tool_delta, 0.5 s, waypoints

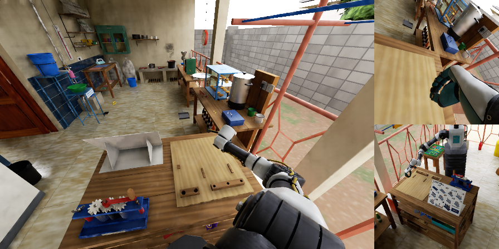R 240 629 628, 0 100 0, 37 0 93, 13, tips 16 32 125, 22 59 125, 4 59 126, -12 53 122, -28 55 109. Base. Head -40 36. Camera 1547, 0 59 81, 100 0 0

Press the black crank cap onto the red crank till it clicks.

R534455446501499504487t500517495i499491497m500492496r500500500l500500500 B500500500
